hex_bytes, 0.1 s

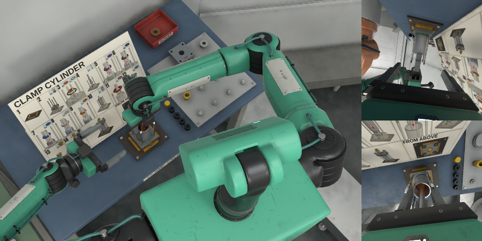R -70 1329 606, 0 100 0, 77 0 63, 47. L -167 1299 537, 72 21 66, -67 0 74, 110. Base. Camera 1436, 4 91 42, 100 -4 0

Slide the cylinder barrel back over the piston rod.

8008008008008008006F1800800800800800800012800800800
